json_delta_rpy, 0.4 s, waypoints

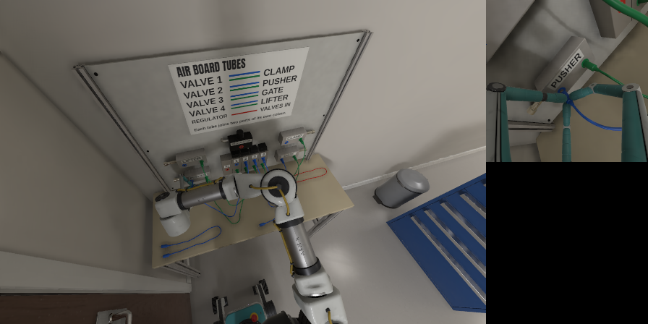R 703 88 111, 81 -17 -56, -58 -18 -79, 8, tips 0 -7 163, 11 6 166, -11 5 166. Base. Head -16 53. Camera 218 -24 865, 57 -17 -80, -28 -96 0

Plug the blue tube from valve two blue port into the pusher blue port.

{"arm": {"position": {"x": 3.6, "y": 0.0, "z": 2.1}, "rotation": {"roll": 0.0, "pitch": -2.8, "yaw": 0.8}, "grip": 0.00, "thumb": {"thumb_x": 0.0, "thumb_y": 0.8, "thumb_z": 0.3}, "index": {"index_x": -9.1, "index_y": -4.2, "index_z": -4.6}, "middle": {"middle_x": 9.3, "middle_y": -4.6, "middle_z": -4.2}}, "head": {"pan": 0.0, "tilt": 0.1}}
